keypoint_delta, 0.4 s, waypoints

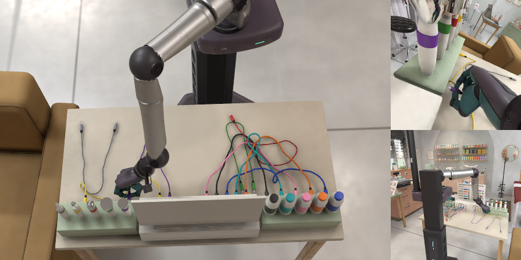R -260 1750 603, -1 96 -28, -100 0 1, 1, tips 17 34 107, 19 55 109, 7 45 64, -10 43 57, -22 42 51. Base. Camera 2581, -1 90 44, 100 1 0

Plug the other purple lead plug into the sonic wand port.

R501499493496500500505500500t502509496i502491494m500500499r500500499l500500500 B500500500
